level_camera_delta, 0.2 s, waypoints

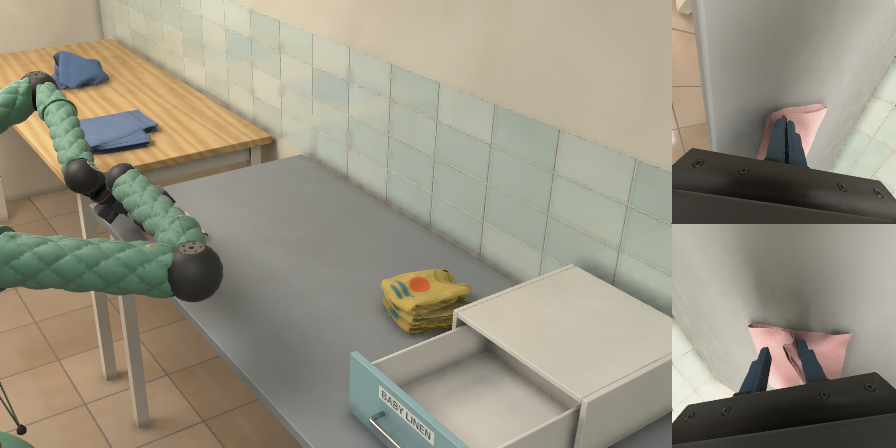R -418 985 1914, 44 82 36, -70 57 -44, 37. L -514 993 1985, 60 74 30, 63 -67 39, 2. Base. Camera 1020, 0 45 89, 100 -1 0

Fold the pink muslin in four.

R503501501491500515500 L500501500499500499498 B500500500
